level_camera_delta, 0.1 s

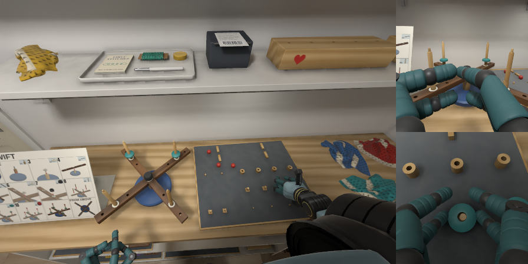R 381 688 354, 1 68 73, 100 1 -2, 19, tips 19 -19 130, 19 16 129, -19 26 131, -19 -26 131. L -233 531 110, 3 -16 99, 100 0 -3, 0, tips 1 0 133, 19 -13 105, -19 -13 106, -19 13 105. Base. Head -24 46. Camera 724, 0 72 70, 100 0 0

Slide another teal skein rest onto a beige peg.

R500500500500500500512t500496502i500507503m500497500r500504500 L500500500500500500501t500500500i500500500m500500500r500500500 B500500500
